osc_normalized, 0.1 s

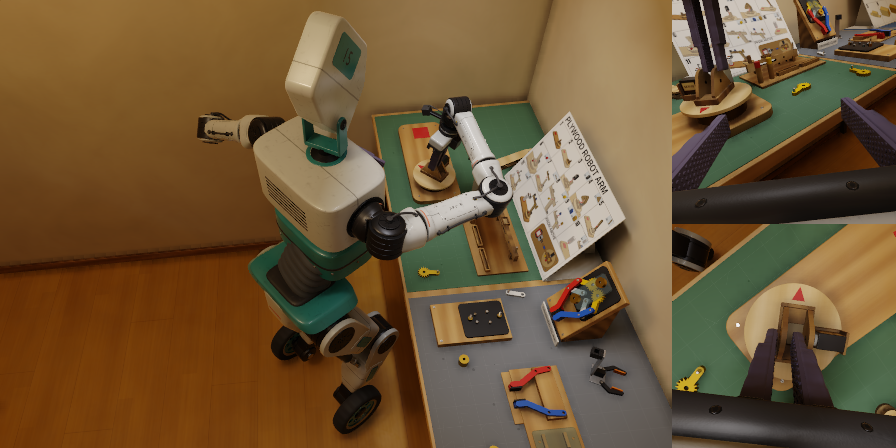R 490 4 112, -3 21 -98, 98 17 0, 16. L 323 121 80, 33 -93 -18, -94 -33 0, 128. Base. Camera -521 -830 1407, 37 51 -77, 77 -64 -5

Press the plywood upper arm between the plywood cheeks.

[0.034, -0.023, 0.103, -0.019, -0.041, 0.056, 0.74, 0.000, 0.000, 0.000, 0.000, 0.000, 0.000, -1.00, 0.000, 0.000, 0.000]
